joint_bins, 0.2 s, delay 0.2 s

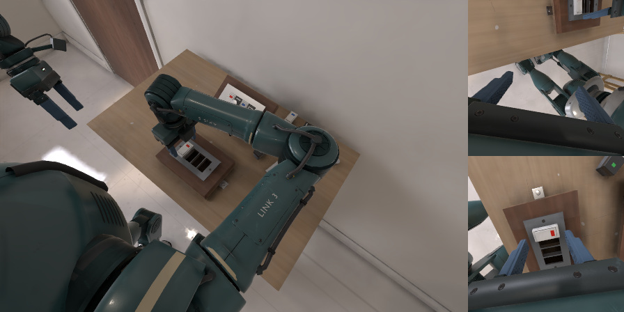R joints 86 21 -91 111 -95 88 15, 367 -20 91, 0 1 -100, 97 -26 0, 64. L joints 84 83 -75 131 -59 82 -170, 290 229 189, -14 -48 -87, -57 -68 47, 110. Torso joints 395. Base. Camera 139 -267 647, 41 16 -90, 40 -92 2

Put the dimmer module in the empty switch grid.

128 128 128 128 128 128 128 148 128 128 128 128 128 128 128 255 128 128 128 128
